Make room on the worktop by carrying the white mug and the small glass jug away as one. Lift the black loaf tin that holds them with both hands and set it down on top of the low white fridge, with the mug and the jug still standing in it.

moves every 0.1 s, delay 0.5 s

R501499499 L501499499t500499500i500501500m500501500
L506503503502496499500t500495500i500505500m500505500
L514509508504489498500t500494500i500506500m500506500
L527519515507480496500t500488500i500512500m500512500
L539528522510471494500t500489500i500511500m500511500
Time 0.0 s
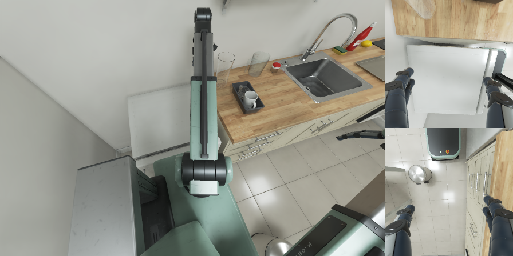C558 R643611286499600498469501595126t500425646i512574647m488574647e625561270 L513621410501600502532501405126t500575645i512426647m488426647e511570387

L548533525511464491500t500491500i500511500m500511500
L554533524512460487500t500494500i500511500m500511500
R500500499 L558531521511459484500t500495500i500511500m500511500
L559530517510459481500t500495500i500511500m500511500
L560527514508460479500t500493500i500511500m500511500
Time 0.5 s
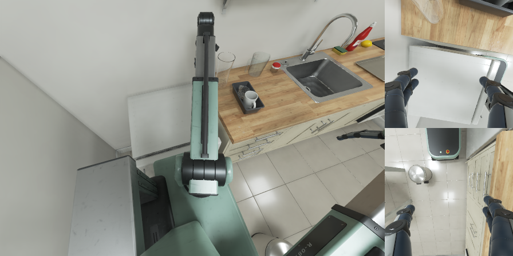C558 R643611286499600498469501595126t500425646i512574647m488574647e625561270 L519626414503600508547505412112t500565646i512436647m488436647e514573387

L559524511506461477500t500492500i500511500m500511500
L557521508504463476500t500491500i500512500m500512500
L553518506503465475500t500491500i500512500m500512500
L544514503502470478500t500491500i500512500m500512500
L534509501501478482500t500492500i500512500m500512500
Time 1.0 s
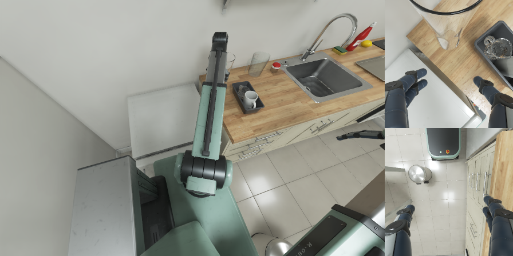C558 R643611286499600498469501595126t500425646i512574647m488574647e625561270 L544640425514595528590500456086t500555646i512452647m488452647e528588385

L521505500500486489500t500490500i500511500m500511500
L510502500t500489500i500506500m500506500
L504500499500498498500t500488500i500504500m500504500
Lt500488500
Lt500494498i500506498m500506498
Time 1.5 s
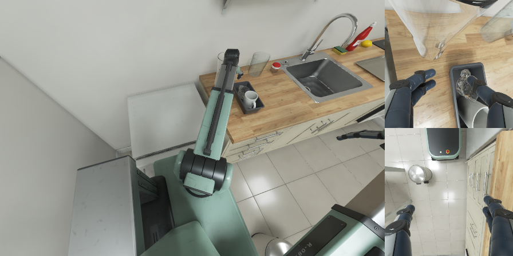C558 R643611286499600498469501595126t500425646i512574647m488574647e625561270 L566649429526586543595468507057t500543646i512469647m488469647e541600380

Lt500495500i500501500m500501500
Lt500498500
hold
L500498499t500499500
Li500499500m500499500
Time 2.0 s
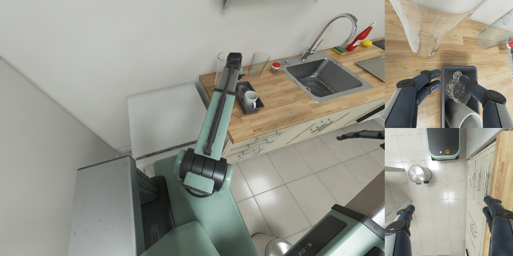C558 R643611286499600498469501595126t500425646i512574647m488574647e625561270 L570650429529585545591461515032t500527646i512478647m488478647e544603378

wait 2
L500507497
L500516496
L502525496
L505527497
L507527499
L507524501
L506519501
